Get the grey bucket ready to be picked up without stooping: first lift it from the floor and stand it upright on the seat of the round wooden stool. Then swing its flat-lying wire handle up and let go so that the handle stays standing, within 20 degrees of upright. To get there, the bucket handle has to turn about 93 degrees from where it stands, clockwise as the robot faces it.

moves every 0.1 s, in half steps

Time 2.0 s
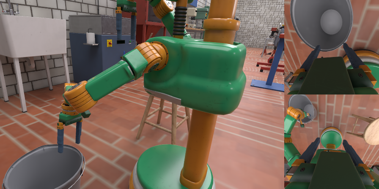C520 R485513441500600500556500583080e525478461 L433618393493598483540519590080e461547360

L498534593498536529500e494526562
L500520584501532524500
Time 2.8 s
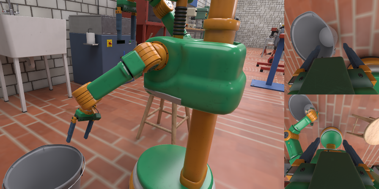C520 R485513441501600500556500583080e525477461 L433623414469594487558530576080e461552373

hold
L500508500500500500484
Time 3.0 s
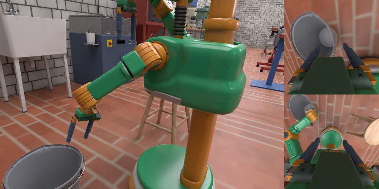C520 R485513441501600500556500583080e525477461 L433623414468594488558530576080e461552373

L498530499
L494550498
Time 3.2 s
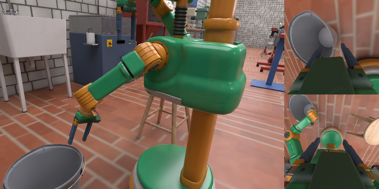C520 R485513441501600500556500583080e525477461 L432626414468594487558530576064e462553374

L490558497500498500500
L488558499
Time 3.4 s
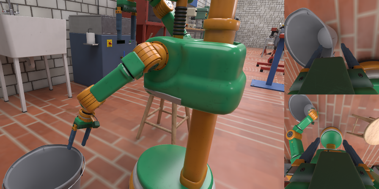C520 R485513441501600500556500583080e525477461 L431635413469594486557530576064e463556377

L488554499
L488544496
